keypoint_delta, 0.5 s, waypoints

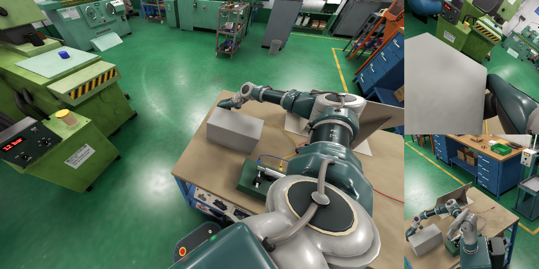R 112 564 557, -6 99 -9, -87 0 49, 7, tips 11 34 124, 23 55 126, 6 58 125, -10 43 56, -22 42 51. Base. Head -30 52. Camera 616, 0 79 61, 100 0 0

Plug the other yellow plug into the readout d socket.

R498502501495500500507500492t508524490i498488495m499489495r500500500l500500500 B500500500 E501500
